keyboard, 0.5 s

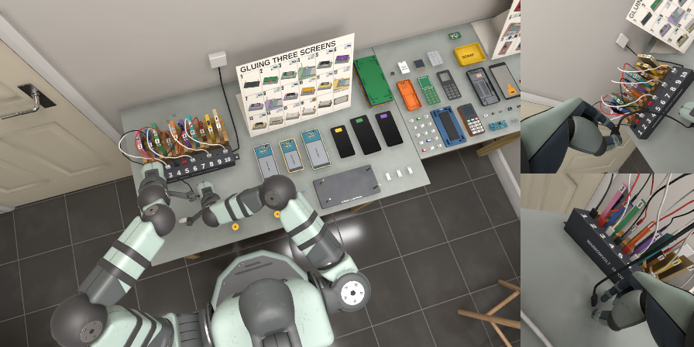R -177 1230 252, -10 99 0, -31 -3 95, 7, tips 13 25 105, 13 54 105, 6 36 62, -8 34 55. L -259 940 234, -14 99 -4, 27 0 -96, 5, tips 12 -27 105, 13 -50 106, 6 -38 53, -8 -36 47. Base. Camera 1253, 2 96 26, 100 -2 0

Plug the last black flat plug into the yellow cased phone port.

R> a10 f1 s2 e1 L> x5
